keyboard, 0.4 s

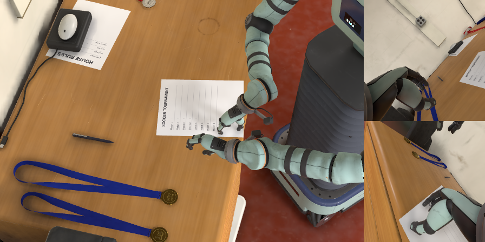R 61 1488 805, -1 100 0, -98 -1 -22, 28, tips 14 11 104, 13 68 105, 5 37 62. L -34 1340 669, -47 86 17, 81 50 -30, 30, tips 12 -18 104, 18 -61 105, 3 -61 105. Camera 2253, -5 87 49, 100 6 0

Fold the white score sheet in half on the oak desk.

R> d26 s7 z4 thumb -1 1 0 index 0 -1 0 L> x1
